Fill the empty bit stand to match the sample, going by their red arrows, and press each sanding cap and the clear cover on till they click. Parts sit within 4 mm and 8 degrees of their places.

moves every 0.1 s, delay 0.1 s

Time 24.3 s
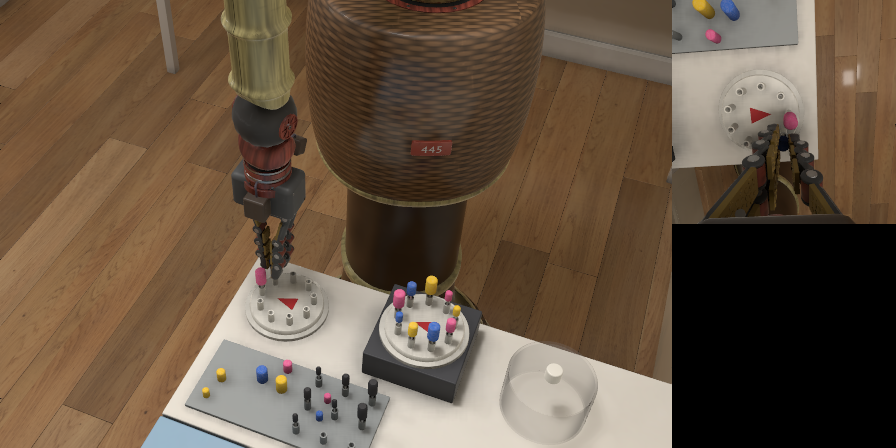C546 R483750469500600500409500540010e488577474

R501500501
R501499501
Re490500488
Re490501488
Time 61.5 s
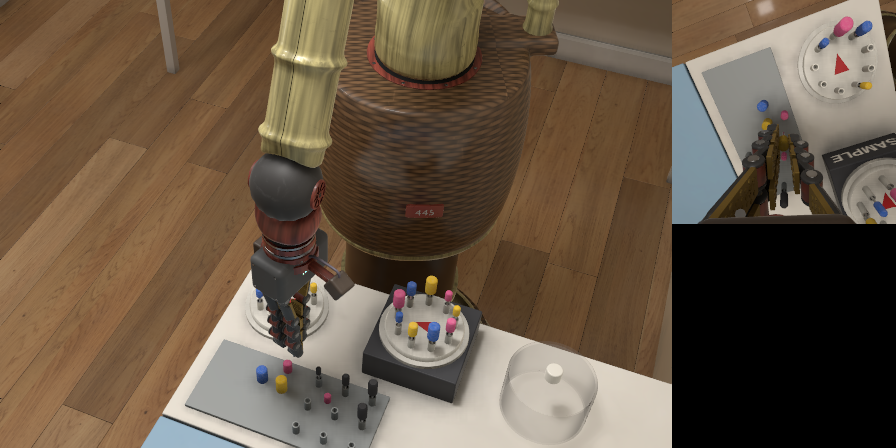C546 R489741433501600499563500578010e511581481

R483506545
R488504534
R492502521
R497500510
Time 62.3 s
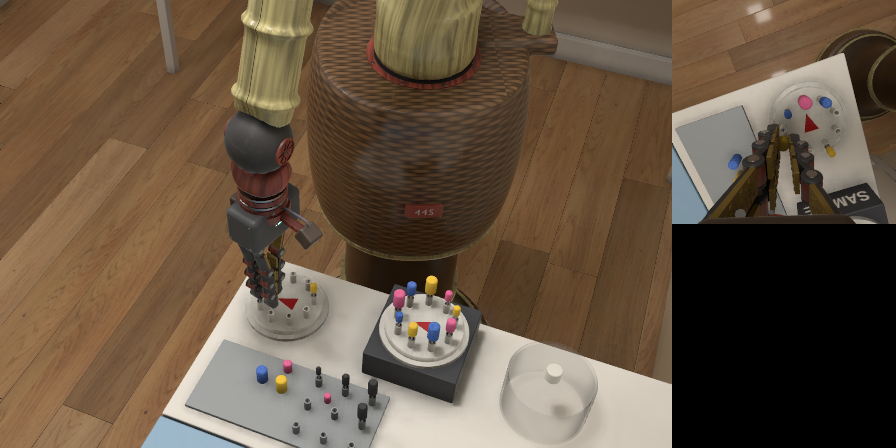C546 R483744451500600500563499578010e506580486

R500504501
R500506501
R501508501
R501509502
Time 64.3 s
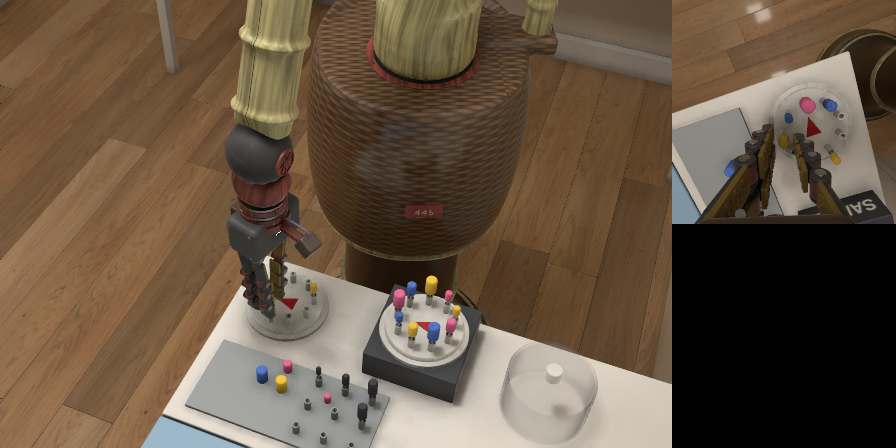C546 R482746450500600500563500578022e506581485

R499489471
R498510459
R497521455
R498519460
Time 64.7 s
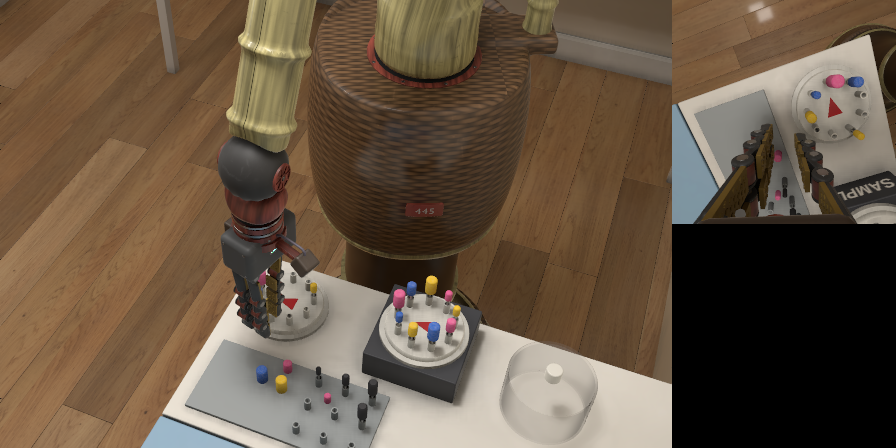C546 R481749433501600501563499578025e506586477

R499512472
R500506484
R500501494
hold
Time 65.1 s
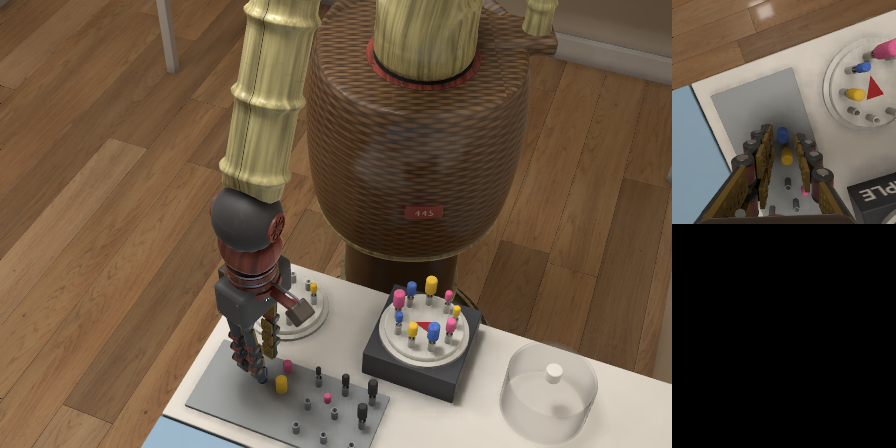C546 R480751426500600501563499578025e505591471

hold
hold
R501502501
R501506501
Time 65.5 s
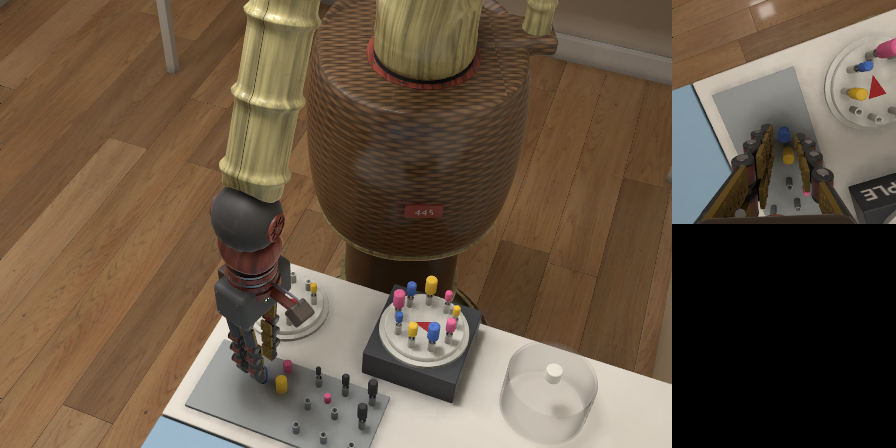C546 R480752426500600501563499578025e505591471

R501512501
R501515501
R501513501
R501509501499500500475
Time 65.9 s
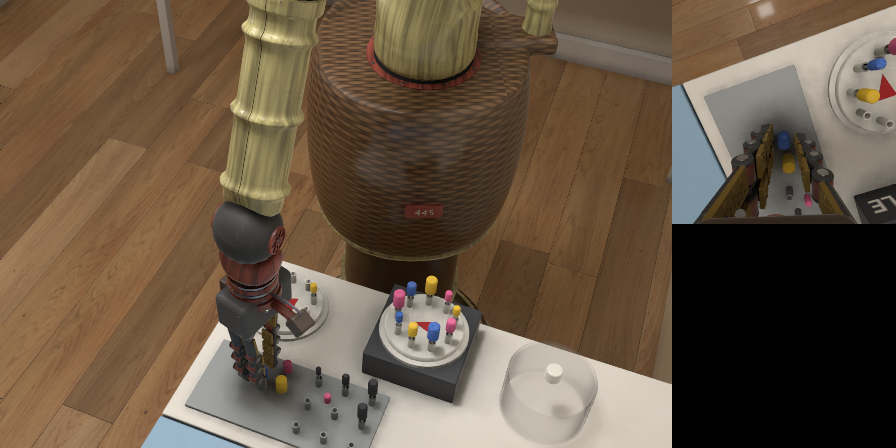C546 R480758426501600501563499578025e503596468

R501504501
hold
hold
R501499501
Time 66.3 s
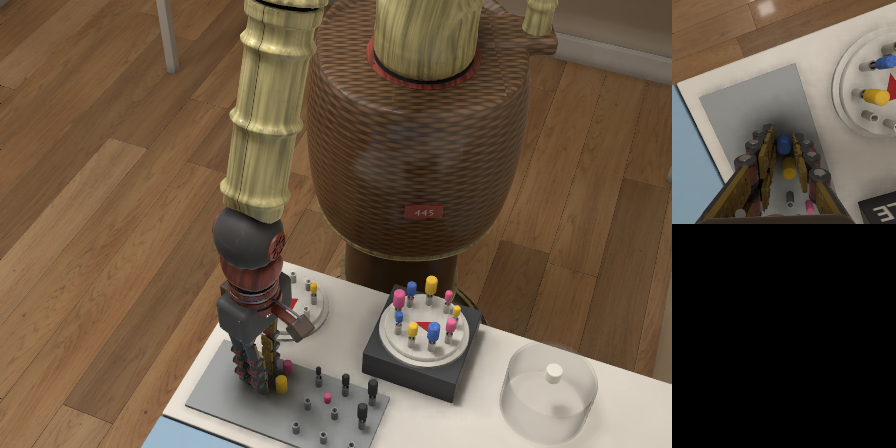C546 R480759426501600500563500578014e503597468

hold
hold
hold
hold
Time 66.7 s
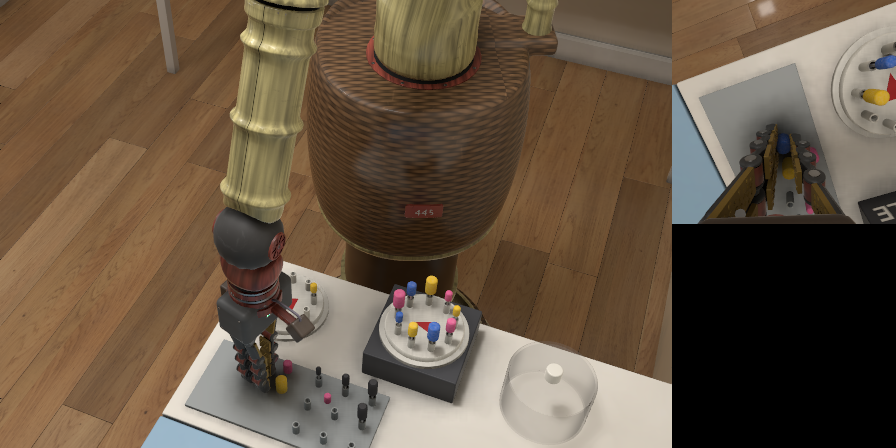C546 R480759426501600500563500578013e503597468

R501493501
R502485500
R507472498500498500500
R515464495500496500500
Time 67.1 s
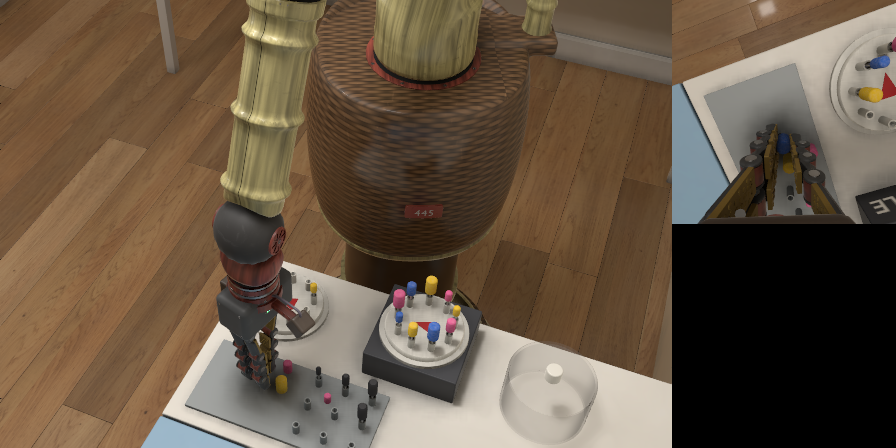C546 R482752426501600500561500579013e505593470

R528467486500492501500
R541478479501488500500
R549490475501486500500
R549496474500486499500
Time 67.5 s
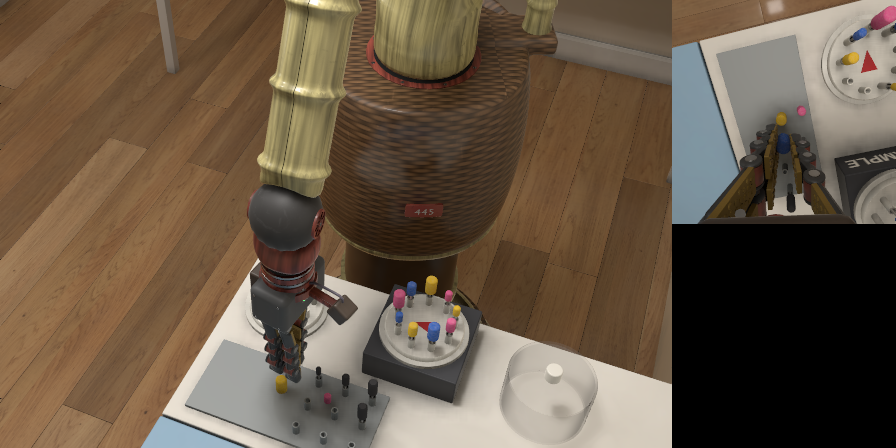C546 R496745418499600501549500587013e516587470

R546499476500487499500
R541498480499488499500
R530498486499491499500
R519498492499495499500
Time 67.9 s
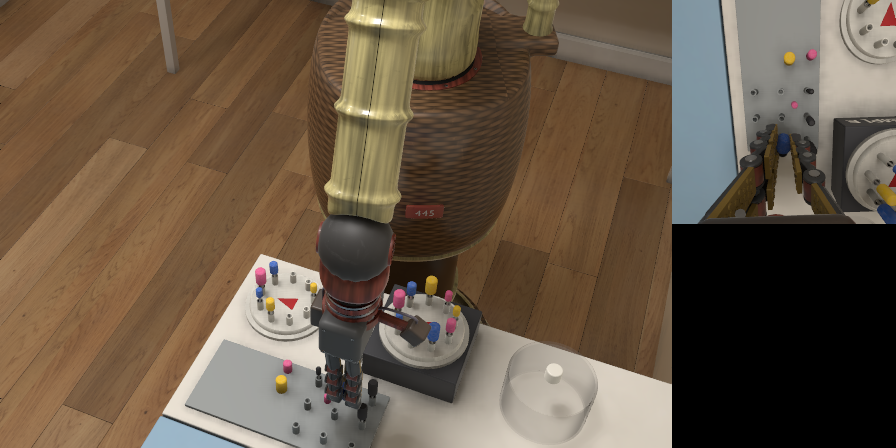C546 R513744408499600501533500594013e526588465

R509499497500498499500
hold
hold
hold
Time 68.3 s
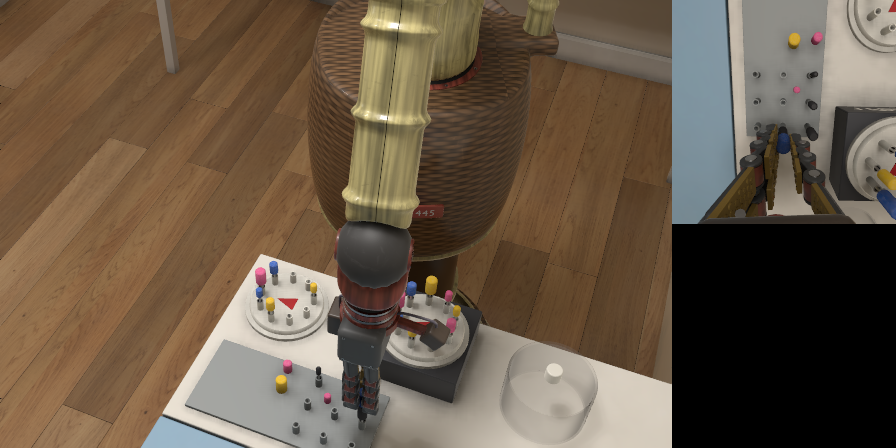C546 R515745407500600501532499595013e527588465

hold
hold
R499499501
hold
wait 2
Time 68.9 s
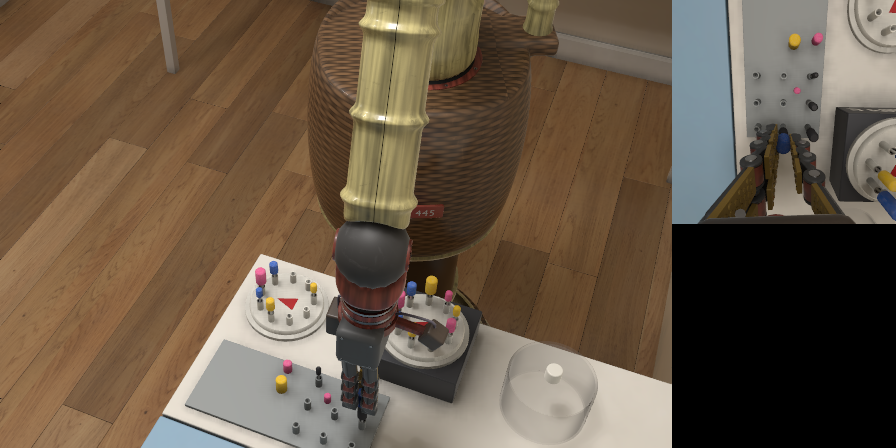C546 R514745407500600501532499595013e526589465

R500501501
R500503501
R500506501
R500507501
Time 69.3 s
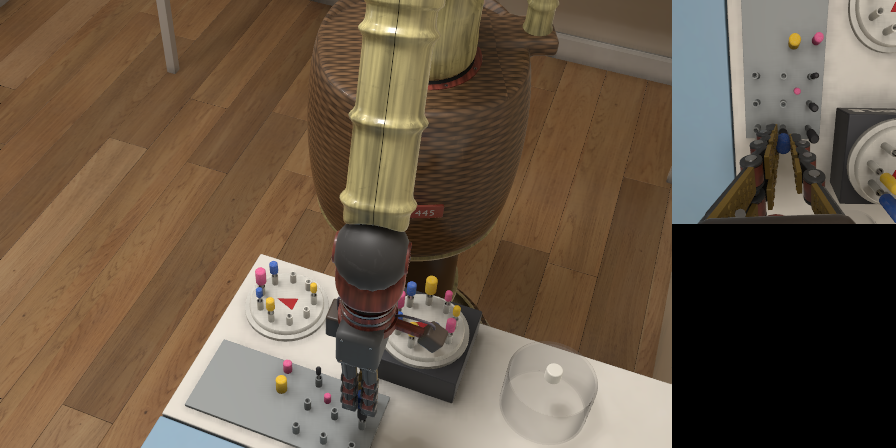C546 R514747407500600501532499595013e526590464

R500509501
R500509501
R500509501
R500509501
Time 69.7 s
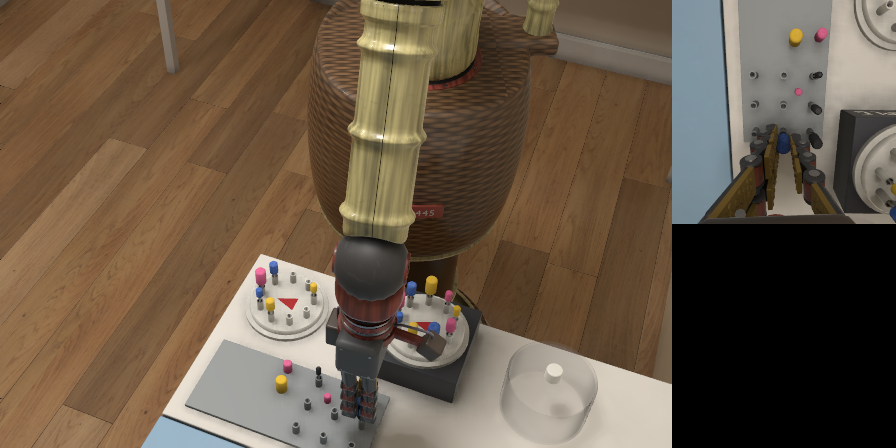C546 R514751407500600501532499595013e526593462

R500510502
R500511503
R500510504
hold
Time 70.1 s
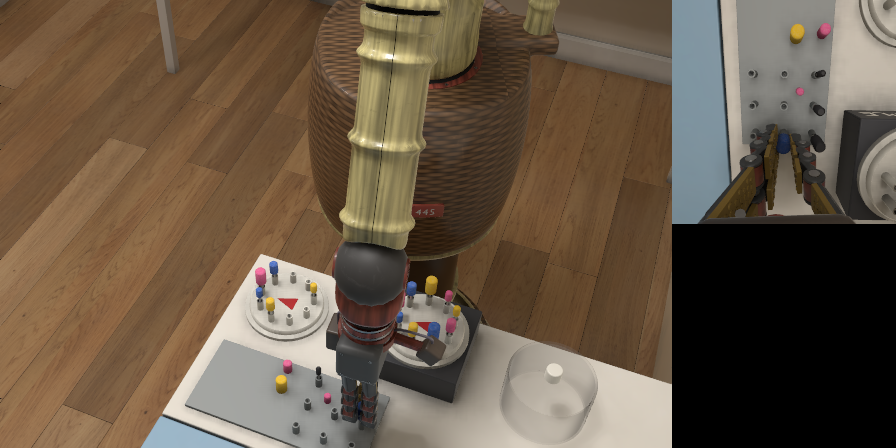C546 R514752407500600500532500595013e526594460

hold
R500504503
R499498502
R499492502500500500500
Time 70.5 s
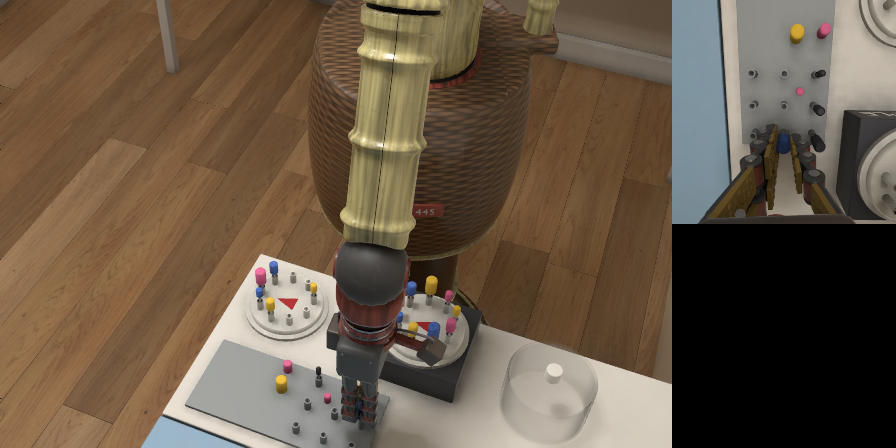C546 R514752407500600500532500595013e526594461

R499484502
R498470504500499500500
R496461507500497500500
R489464518500492500500
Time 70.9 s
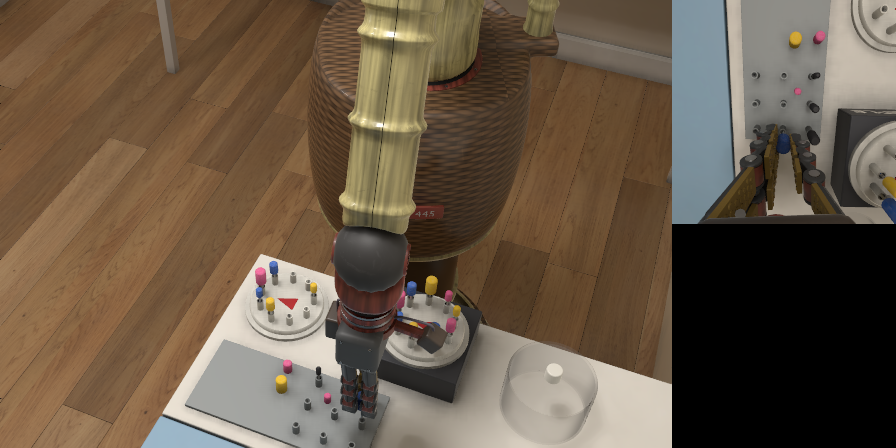C546 R514742408500600500531500595013e526586467

R481476530500486500500
R476491538501483500500
R475501539501482501500
R476507539501481501500
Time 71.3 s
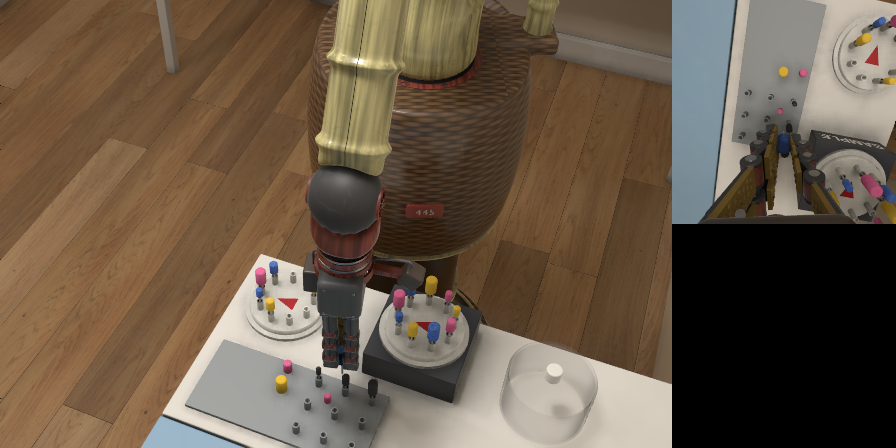C546 R504738425500600500505500600013e522580476

R476508540501481501500
R476508540501481501500
R476508539500482501500
R477508537500483501500
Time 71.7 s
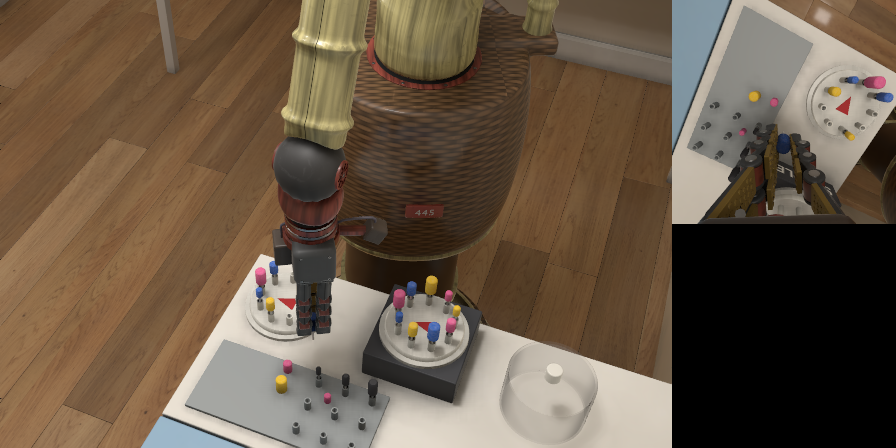C546 R494742441500600500478501598013e515579482

R480506532501485501500
R487504524501489501500
R492502514501493501500
R497500507
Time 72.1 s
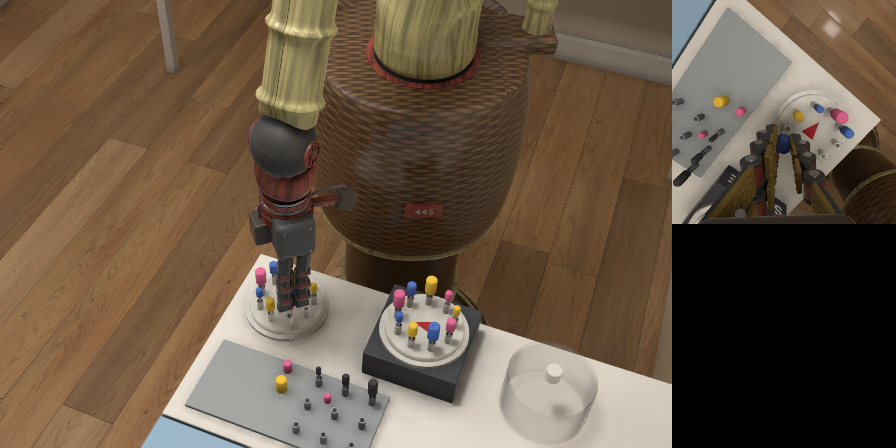C546 R489744449500600500465500594013e511579486

R500499502500499500500
hold
hold
R501501502
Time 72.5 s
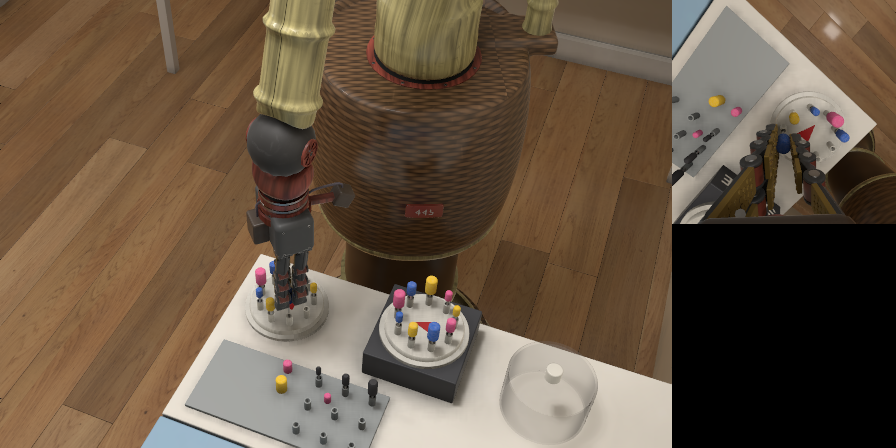C546 R489744450500600500464500593013e511579486

R501503502
R501506501
R501507500
R501509501
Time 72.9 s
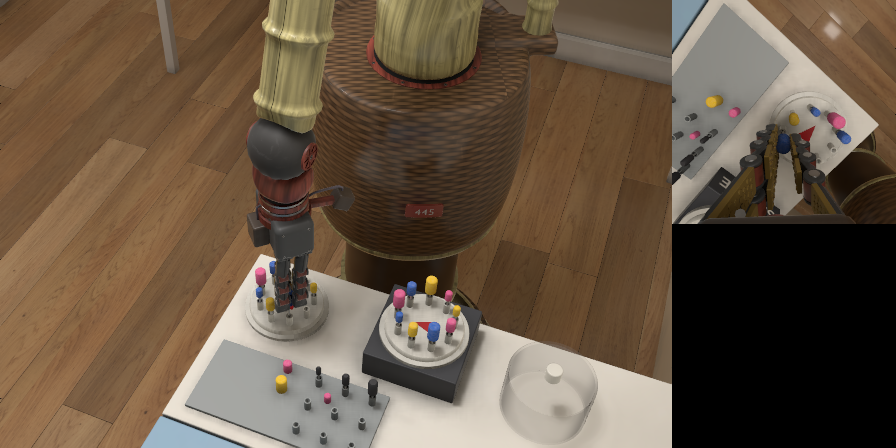C546 R489747450500600500464500593013e510581484

R500509501
R500507501
R501504501500500500511
hold
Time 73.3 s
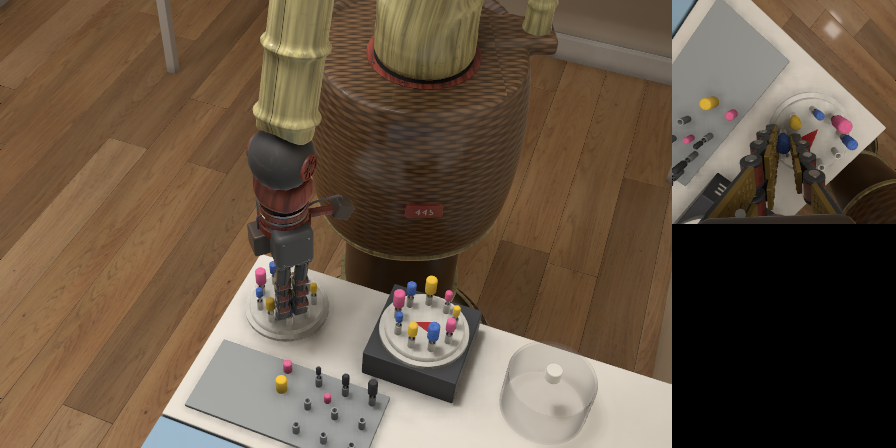C546 R489750450500600500464500593013e508584482

hold
hold
hold
hold
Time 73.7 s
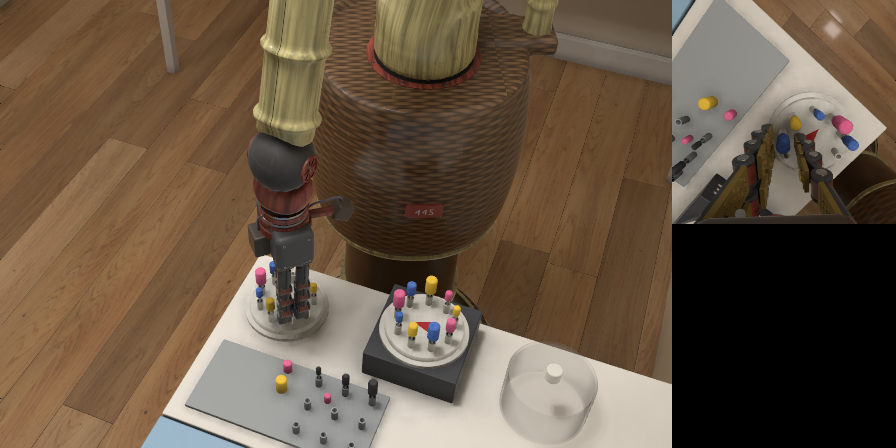C546 R489750450500600500464500593024e508584482

hold
hold
R500493501
R500487500
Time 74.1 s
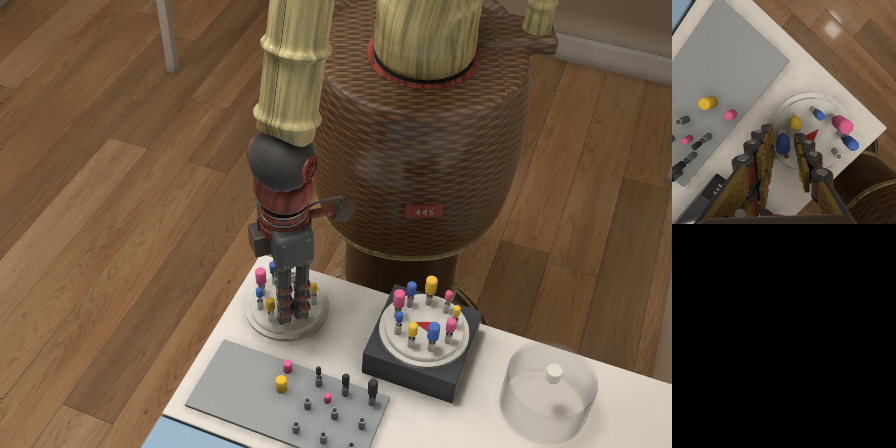C546 R489750450500600500464500593024e509583482

R500476497500498500500
R501470491500496500500
R499475476500491500500
R499487462500486500500
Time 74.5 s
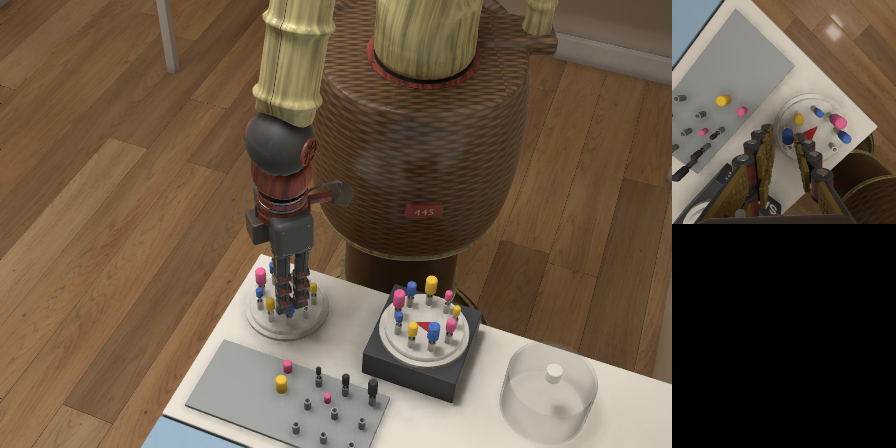C546 R489739443500600500455500590024e512578486

R498503453500483500500
R498514454500483500500
R498522464500486500500
R499523474499490500500
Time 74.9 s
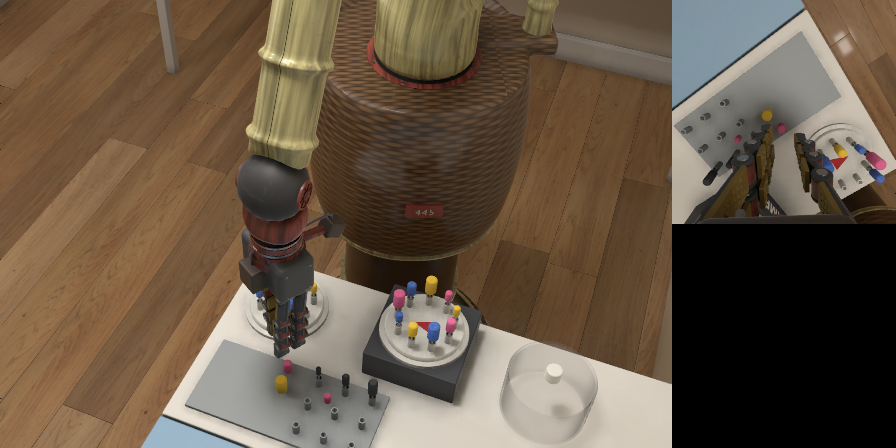C546 R487746425500600501437499578024e511586474

R500519487499494500500
R500513496
R501506500
hold
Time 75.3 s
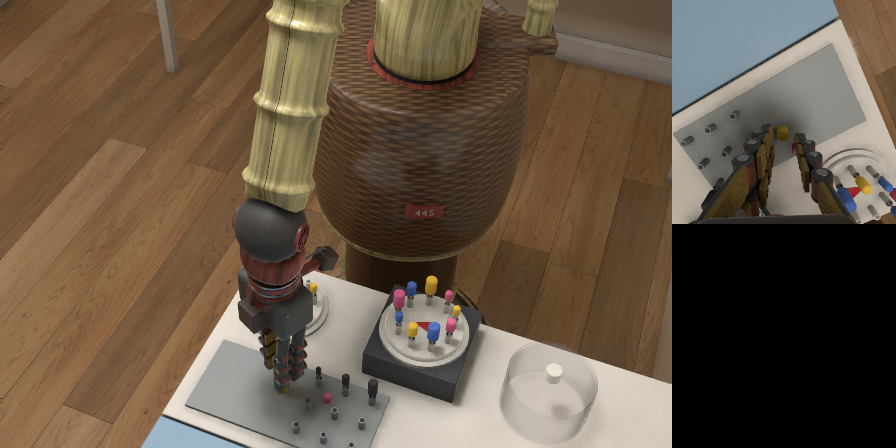C546 R487752423500600501434499575024e509591469

hold
hold
hold
R500502501
R500506501
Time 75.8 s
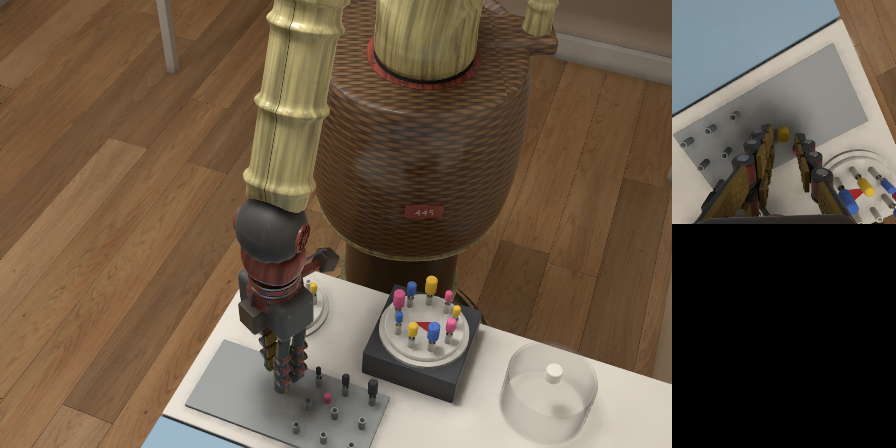C546 R487753422500600501434500575024e509592469

R500511501
R501515501
R501513502
R501509502499500500475
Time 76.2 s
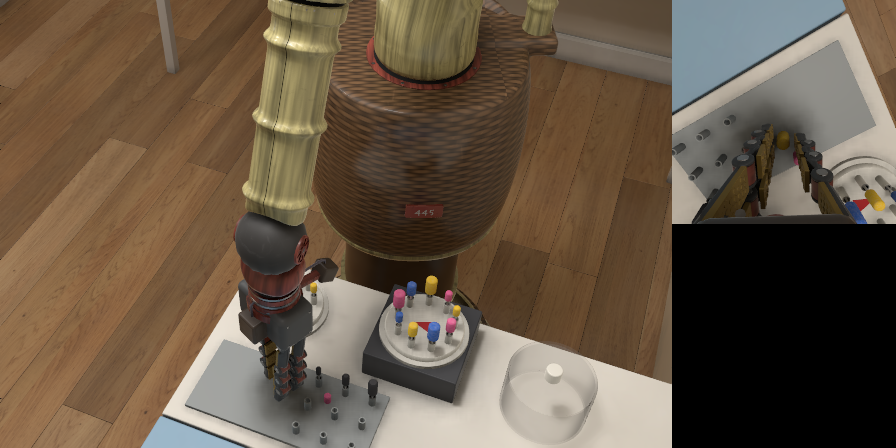C546 R487758422500600501434499575024e508596466

R501503501
R501501501
R501499501500500501500
hold
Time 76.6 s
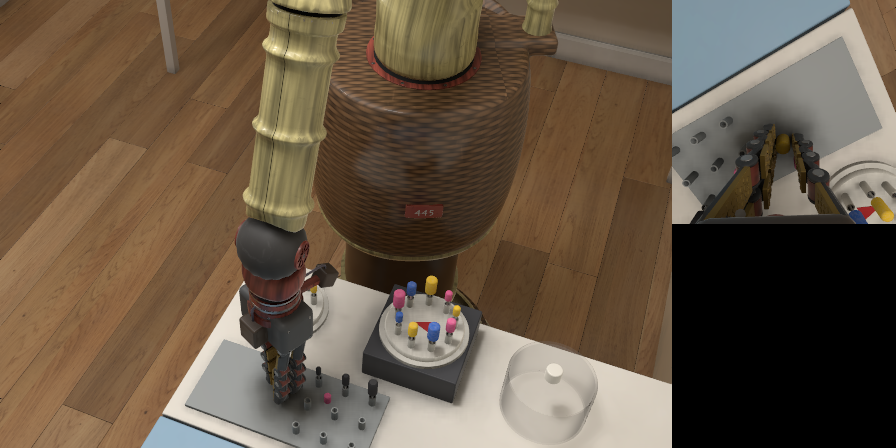C546 R487760422500600500434500575014e507597466

hold
hold
hold
hold
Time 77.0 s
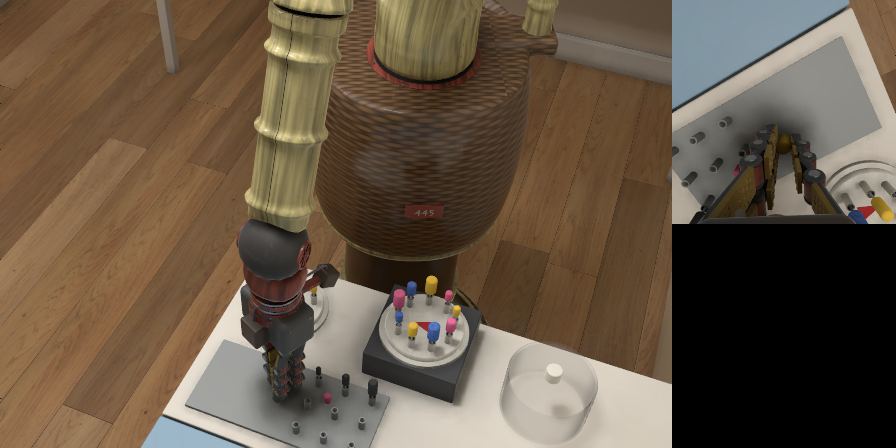C546 R487760422500600500434500575014e508597466

hold
hold
R501498500
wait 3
R501493501
R501486501
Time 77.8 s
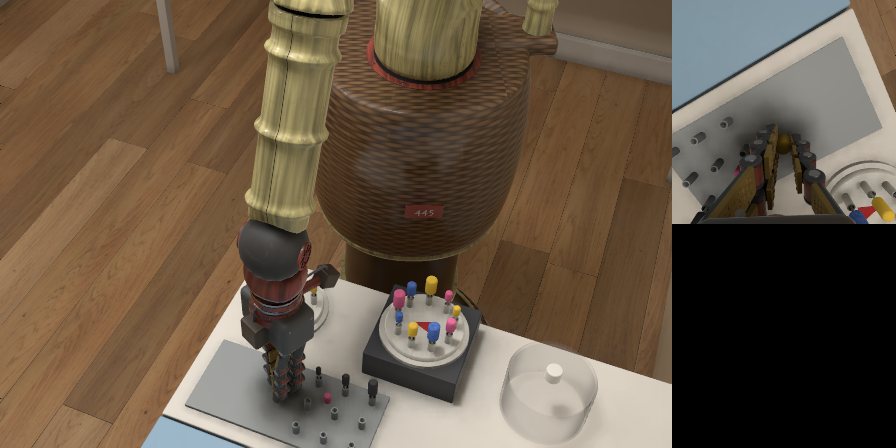C546 R487759422500600500434499575014e508597466

R503475501
R508467501
R522467498
R537473495
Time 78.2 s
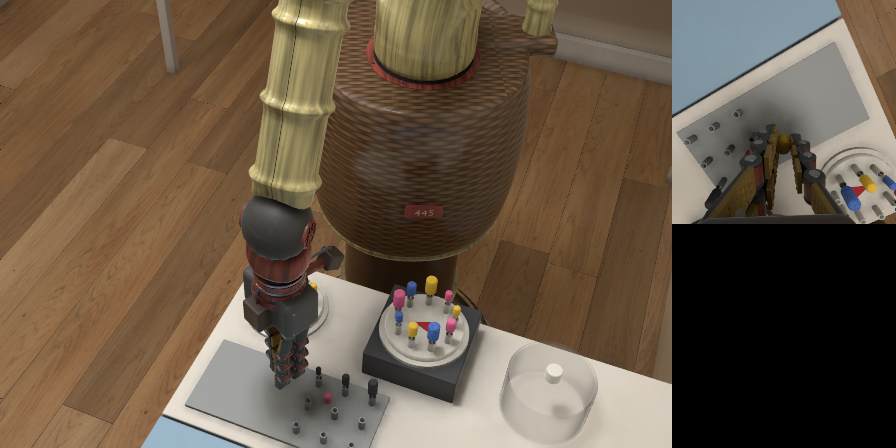C546 R493746422499600500434500575014e513588471

R547485493
R549494492
R546500494
R539501495
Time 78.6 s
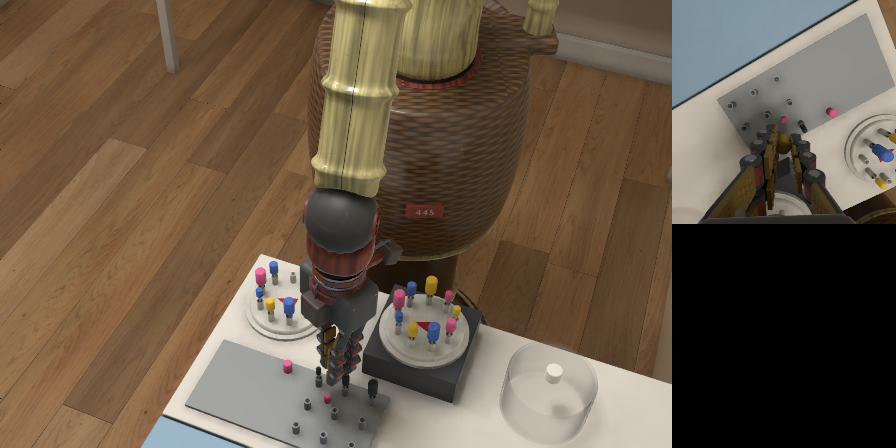C546 R510744418498600501434499575014e524585470

R528500497
R517499499
R508499500
R502499501500500499500
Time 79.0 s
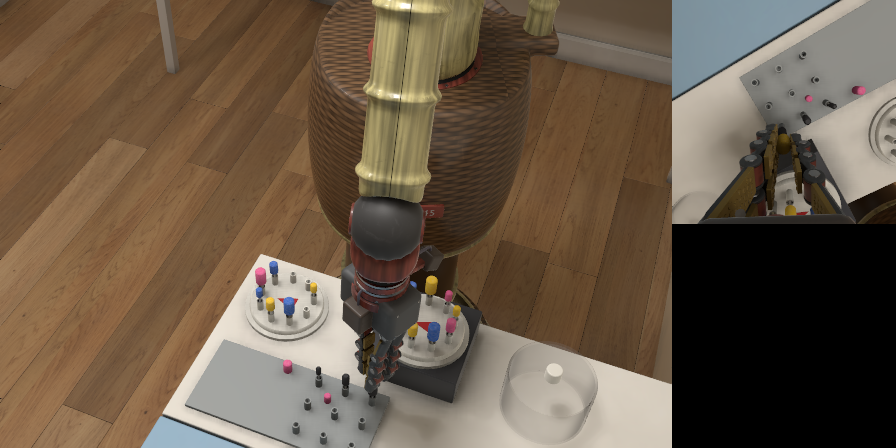C546 R518744417499600500434499575014e529585469

hold
R499499500
hold
R500501501
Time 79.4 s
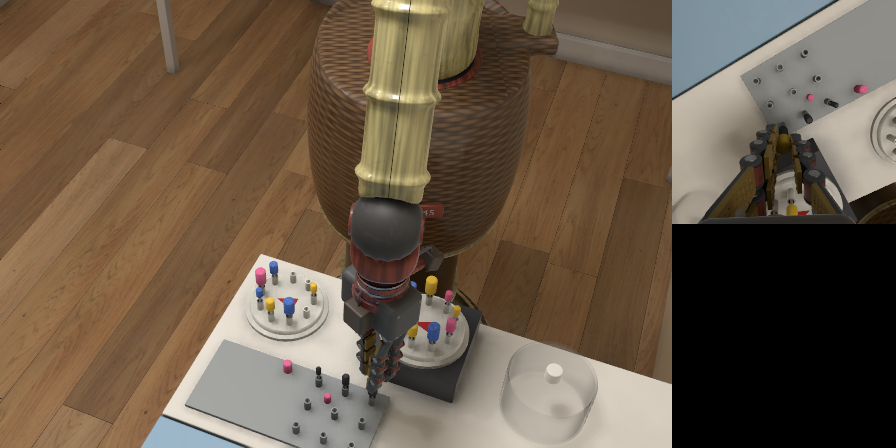C546 R518745417500600501434499575014e529585469

R499503501
R499506501
R500508500
R500509501
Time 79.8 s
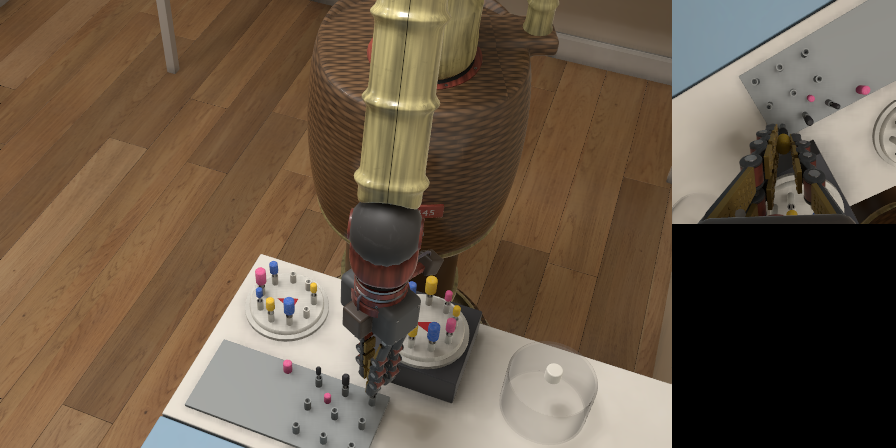C546 R518747416500600501434499575014e528587467

R500509501
R500509502
R500509502
R500510502
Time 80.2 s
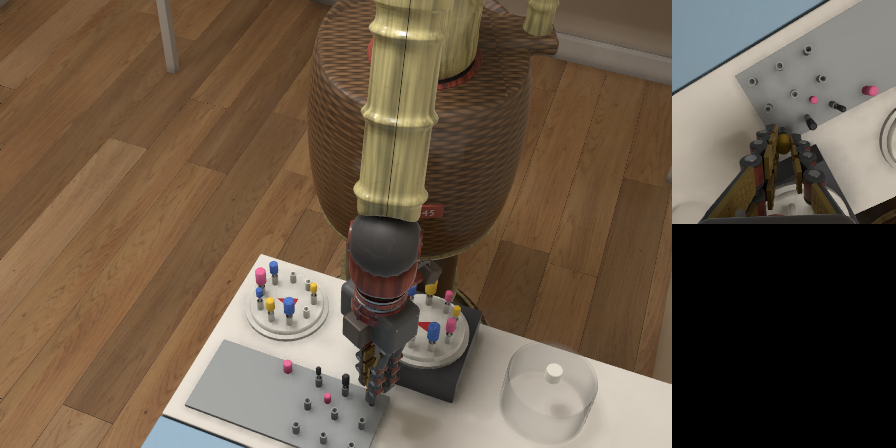C546 R518752417500600501434499575014e528590465

R500510502
R500510504
hold
hold
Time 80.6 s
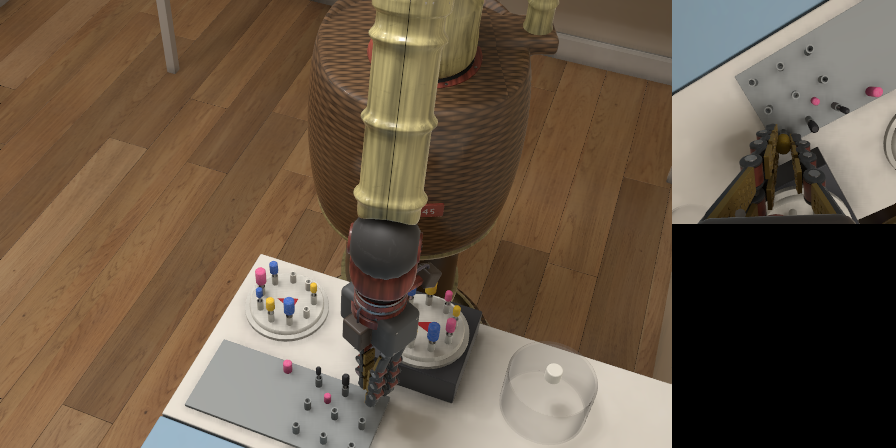C546 R518753416500600500434500575014e528591464

R500503503
R500497502
R500492502
R500485502
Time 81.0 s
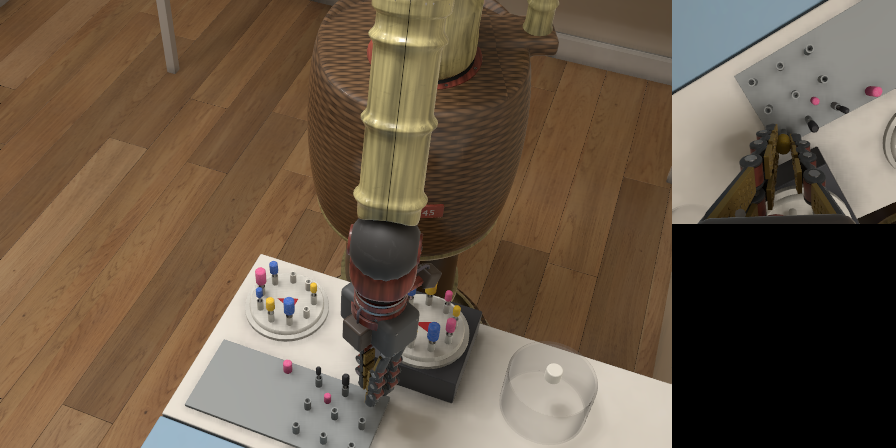C546 R518751416500600501434499575014e528590465

R499473503
R497464506
R490466518
R483474531
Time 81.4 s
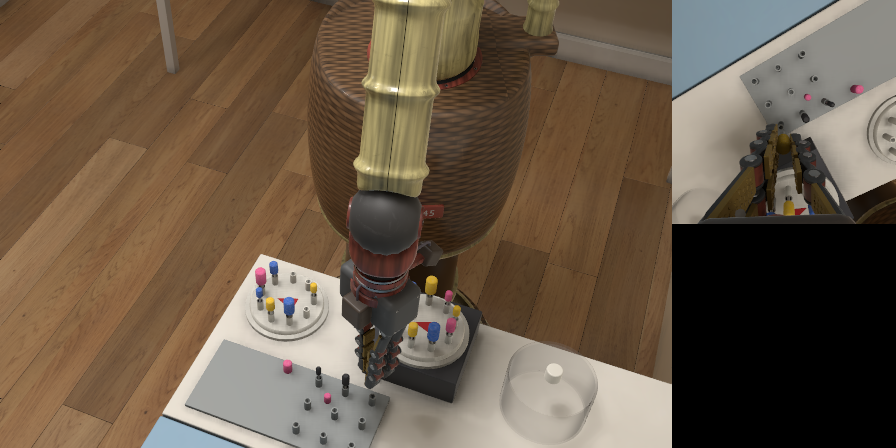C546 R517740420499600500434500575014e528581474

R477485541
R475494544
R474499546
R474499546
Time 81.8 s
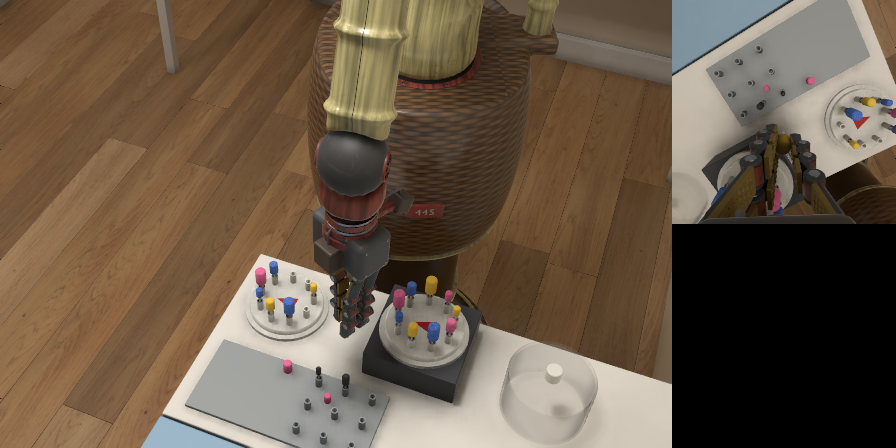C546 R507736437500600500434500575014e523575485

R474499546
R475499547
R475500547
R475501545
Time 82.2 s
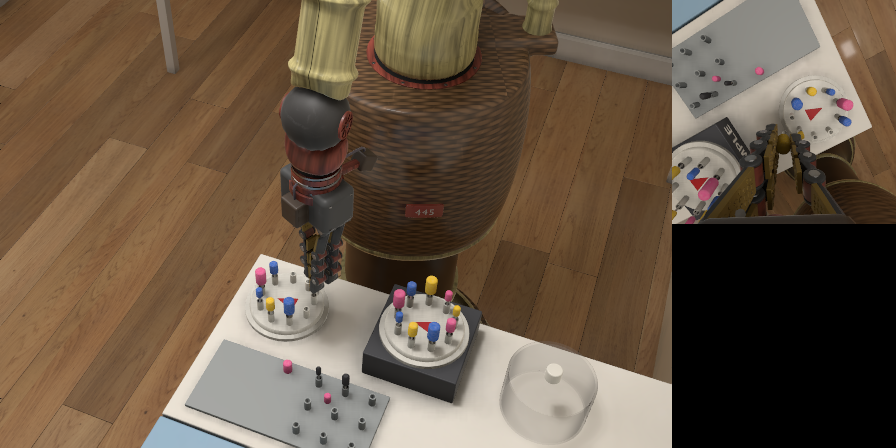C546 R496736459501600499434501575014e517572495

R479509538
R484516530
R490517518
R496513508
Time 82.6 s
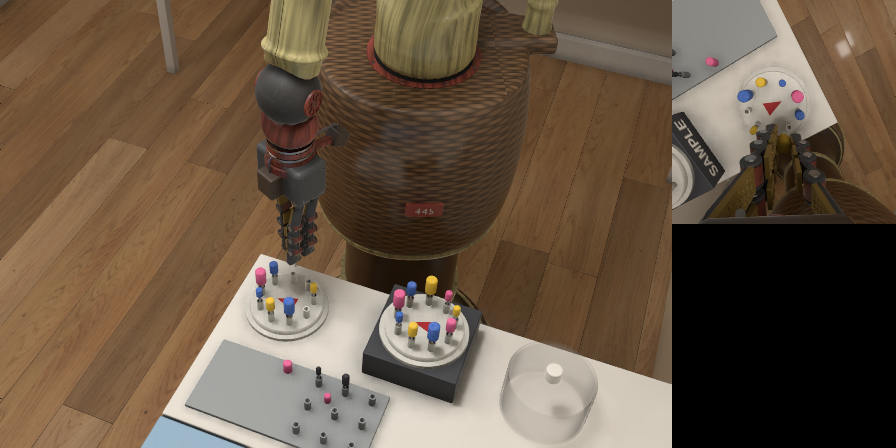C546 R490742469501600500434500575014e511574497

R500507503
hold
hold
R501501502
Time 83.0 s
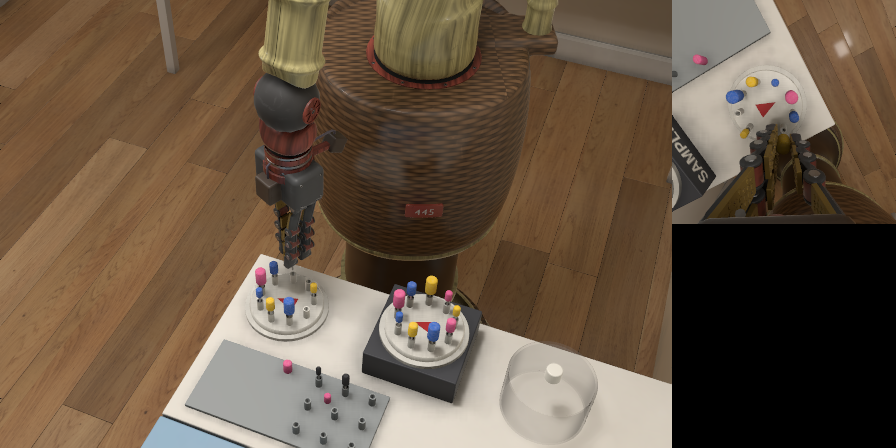C546 R490744470500600500434500575014e510575496

R500504501
R500507501
R501508500
R501509501
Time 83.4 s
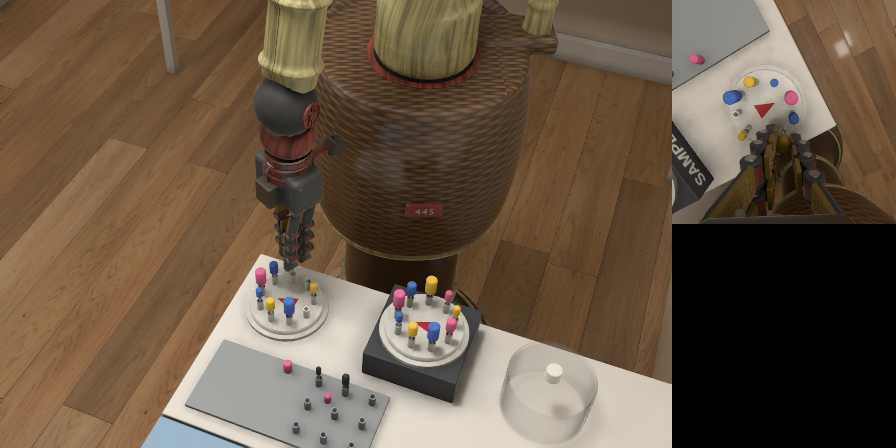C546 R490747470500600501434500575014e508578494

R501509501
R501507502
R501504501500500500511
R500501501
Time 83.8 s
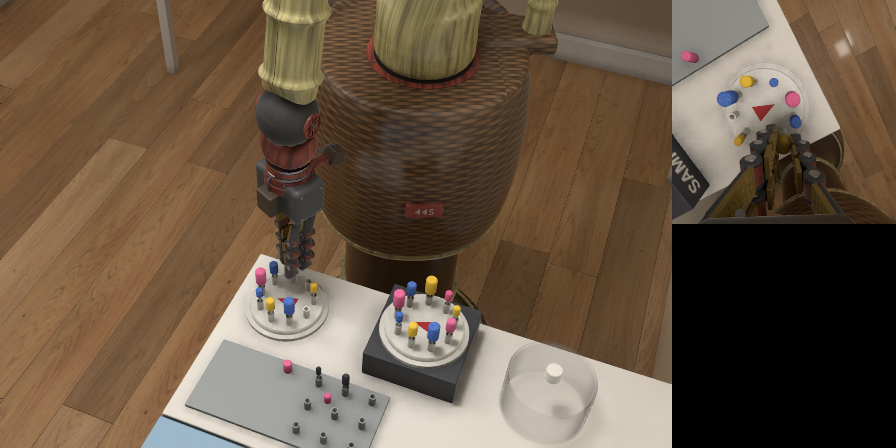C546 R490750470500600500434500575014e507580492

hold
hold
hold
hold
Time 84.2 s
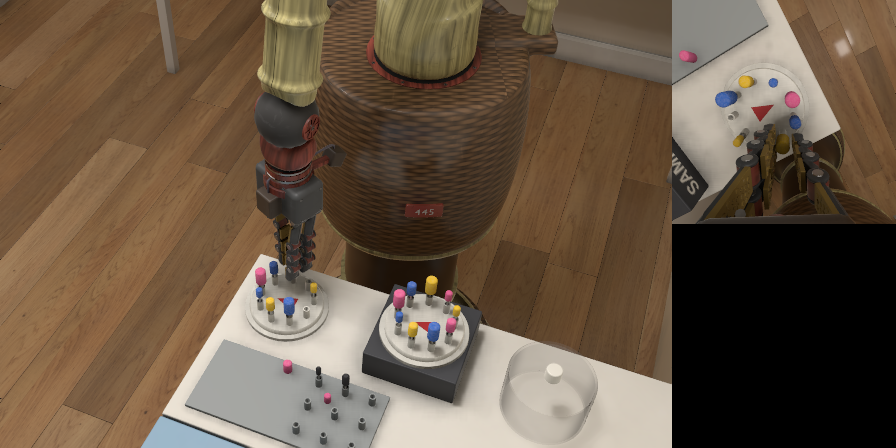C546 R490750470500600501434500575025e507581491

hold
hold
R501493501
R501486501500500500497
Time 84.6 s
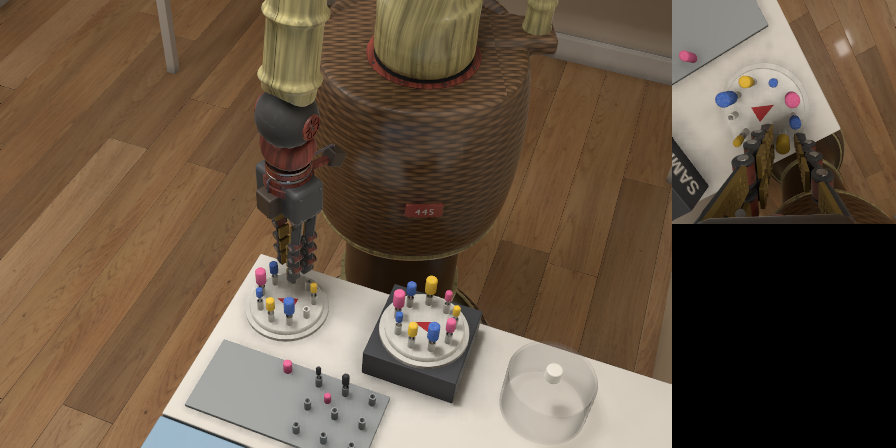C546 R490749470500600501434500575025e507580492

R501475498
R501470492500499500500
R500476475500497500500
R500489459500495500500
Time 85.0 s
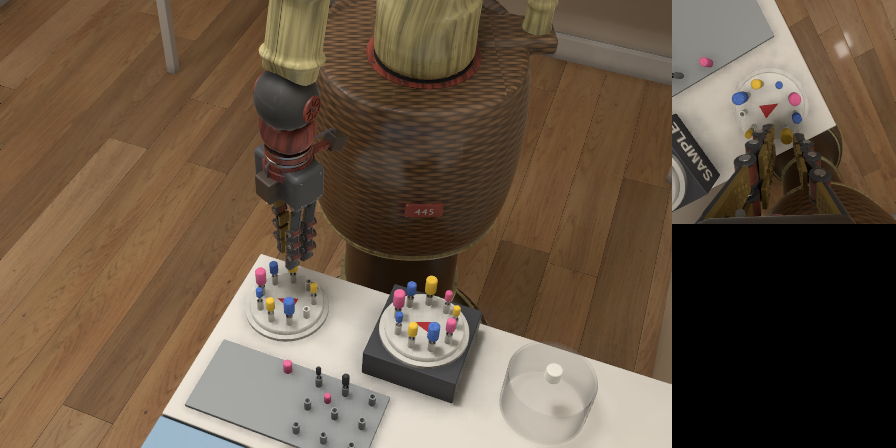C546 R490740465500600500433500574022e512574496

R501501450500493500500
R500507449500493500500
R500509451499494500500
R500510453499494500500
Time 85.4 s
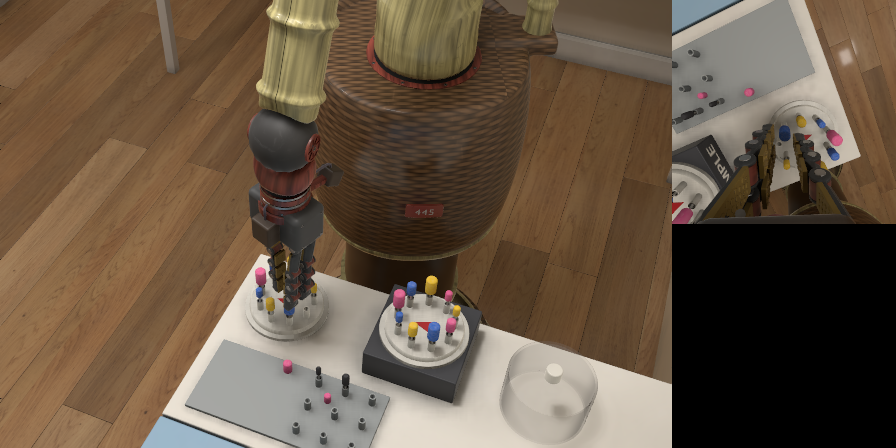C546 R489743441499600501426499567022e512579484

R501515461499495500500
R501521471499496499500
R501519484
R500513494
